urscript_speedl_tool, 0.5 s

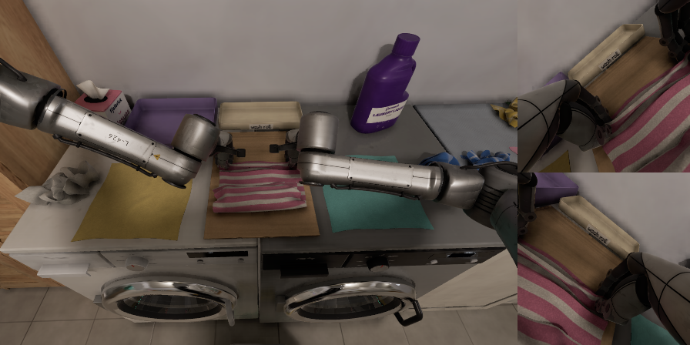R 95 530 497, 0 100 1, -5 -1 100, 0, tips 18 47 132, 25 61 134, 7 61 134, -11 58 131. L -94 530 489, 1 100 1, -10 2 -99, 0, tips 19 -50 131, 25 -64 135, 6 -63 133, -11 -62 131. Base. Head 0 49. Camera 551, 0 75 66, 100 0 0

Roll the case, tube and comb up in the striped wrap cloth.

speedl(in_tool([0.003, -0.012, -0.044, 0.01, -0.01, -0.04]), a=5) # right
rq_move(255) # right
set_thumb([0.000, 0.002, -0.001]) # right
set_index([-0.001, -0.002, 0.000]) # right
set_middle([0.001, -0.003, 0.000]) # right
set_ring([0.000, -0.003, 0.000]) # right
speedl(in_tool([0.002, 0.012, -0.045, -0.02, -0.02, 0.01]), a=5) # left
rq_move(255) # left
set_thumb([0.000, -0.004, 0.001]) # left
set_index([-0.002, 0.006, -0.002]) # left
set_middle([0.000, 0.002, 0.000]) # left
set_ring([0.000, 0.004, 0.000]) # left
set_base([0.000, 0.000, 0.000])
set_head([0.00, 0.00])
